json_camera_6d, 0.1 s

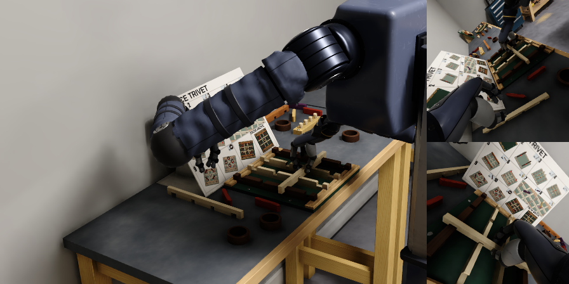R 268 79 1858, 4 92 40, -80 -21 57, 7, tips 15 36 124, 24 58 125, 6 58 125, -10 43 56, -21 41 51. L -19 64 1717, 6 92 39, -62 34 -71, 23, tips 15 -28 124, 24 -65 125, 7 -66 125, -10 -40 66, -21 -39 59. Base. Camera 866, -6 -92 -39
{"right": {"position": [0.268, 0.079, 1.858], "rotation": [-0.605, 0.342, -0.719, -0.795, -0.214, 0.568], "gripper": 0.007, "thumb": [0.015, 0.036, 0.124], "index": [0.024, 0.058, 0.125], "middle": [0.006, 0.058, 0.125], "ring": [-0.010, 0.043, 0.056], "little": [-0.021, 0.041, 0.051]}, "left": {"position": [-0.019, 0.064, 1.717], "rotation": [0.785, 0.203, -0.585, -0.617, 0.342, -0.709], "gripper": 0.023, "thumb": [0.015, -0.028, 0.124], "index": [0.024, -0.065, 0.125], "middle": [0.007, -0.066, 0.125], "ring": [-0.010, -0.040, 0.066], "little": [-0.021, -0.039, 0.059]}, "base": [0.000, 0.000, 0.000]}

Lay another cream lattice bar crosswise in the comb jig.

{"right": {"position": [0.268, 0.081, 1.859], "rotation": [-0.605, 0.343, -0.719, -0.795, -0.212, 0.568], "gripper": 0.000, "thumb": [0.018, 0.052, 0.118], "index": [0.022, 0.049, 0.122], "middle": [0.006, 0.051, 0.121], "ring": [-0.010, 0.043, 0.056], "little": [-0.021, 0.041, 0.052]}, "left": {"position": [-0.019, 0.064, 1.717], "rotation": [0.785, 0.203, -0.585, -0.617, 0.342, -0.709], "gripper": 0.023, "thumb": [0.015, -0.027, 0.124], "index": [0.024, -0.065, 0.126], "middle": [0.007, -0.066, 0.126], "ring": [-0.010, -0.040, 0.066], "little": [-0.021, -0.039, 0.059]}, "base": [0.000, 0.000, 0.000]}
